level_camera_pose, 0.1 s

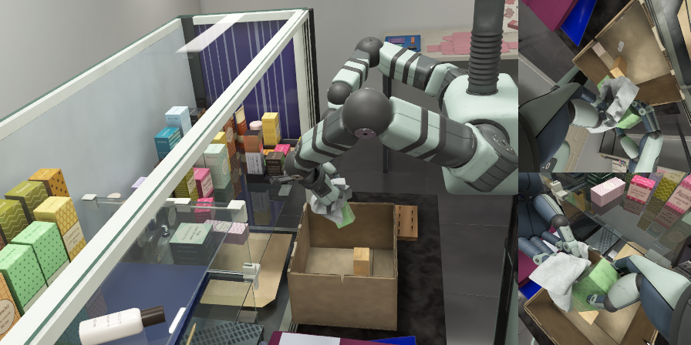R 118 744 1256, 36 76 -54, -90 44 2, 38, tips 13 15 104, 18 66 105, 3 66 105, -11 66 102. L 99 706 1208, 19 36 91, -48 -78 40, 0, tips 8 -39 103, 18 -39 105, 3 -45 108, -10 -38 102. Base. Camera 1093, -5 46 88, 99 11 0
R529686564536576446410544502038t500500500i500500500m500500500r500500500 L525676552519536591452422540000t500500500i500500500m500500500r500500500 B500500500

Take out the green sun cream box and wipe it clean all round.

R530686564536577447410543500023t502531490i499480496m500489497r500496500 L525676552520535592452422540000t508474486i497516492m502516491
